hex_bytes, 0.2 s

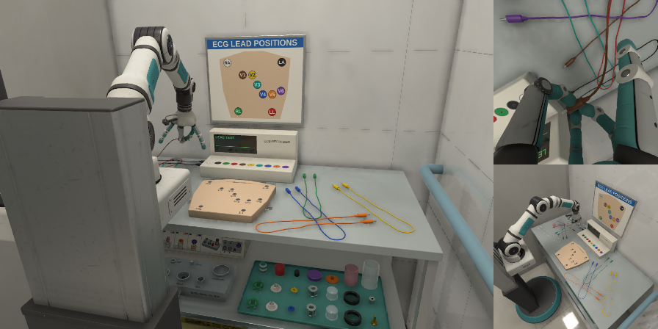R -288 426 1448, -13 97 18, 9 -17 98, 9, tips 0 -13 131, 94 -31 143, 7 10 131, -7 11 131, -94 -30 143. Base. Camera 570, -1 35 94, 100 3 0

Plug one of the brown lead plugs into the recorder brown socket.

742A41774685920889FFF80080080080080080080080080080080080082180C810800800800
